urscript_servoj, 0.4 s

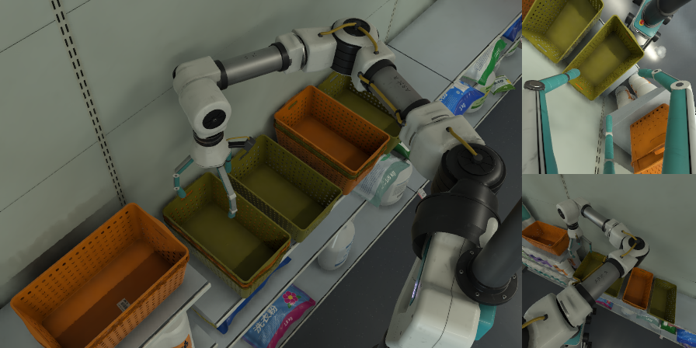R joints 87 46 -83 98 -91 95 144, 505 -164 362, -1 0 -100, 4 100 0, 127, tips 0 -70 200, 60 35 200, -60 35 200. Torso joints 550. Base. Camera 162 447 1443, 20 -53 -82, -92 -39 2
servoj([1.5173, 0.8032, -1.4563, 1.7047, -1.5949, 1.6583, 2.5077])
rq_move(70)
set_thumb([0.000, -0.070, 0.200])
set_index([0.060, 0.035, 0.200])
set_middle([-0.060, 0.035, 0.200])
set_torso([0.550])
set_base([0.000, 0.000, 0.0000])

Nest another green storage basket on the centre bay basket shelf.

servoj([1.4248, 0.8260, -1.5556, 1.6959, -1.6811, 1.4955, 2.6776])
set_middle([-0.061, 0.035, 0.200])
set_torso([0.540])
